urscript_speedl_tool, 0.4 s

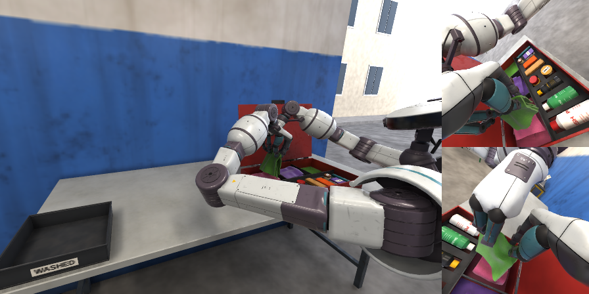R 279 330 1115, -5 100 5, -91 -2 -41, 3, tips 23 39 155, 31 64 155, 5 61 155. L 312 331 1039, -6 98 18, -91 2 -41, 4, tips 20 -42 154, 31 -65 155, 6 -68 156. Base. Camera 1361, 1 28 96, 100 -2 0

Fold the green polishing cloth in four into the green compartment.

speedl(in_tool([0.000, 0.000, 0.000, 0.00, 0.00, 0.00]), a=5) # right
rq_move(255) # right
set_thumb([0.000, 0.000, 0.000]) # right
set_index([0.000, 0.000, 0.000]) # right
set_middle([0.000, 0.000, 0.000]) # right
speedl(in_tool([0.000, 0.000, 0.000, 0.00, 0.00, 0.00]), a=5) # left
rq_move(255) # left
set_thumb([0.000, 0.000, 0.000]) # left
set_index([0.000, 0.000, 0.000]) # left
set_middle([0.000, 0.000, 0.000]) # left
set_base([0.013, -0.159, 0.000])
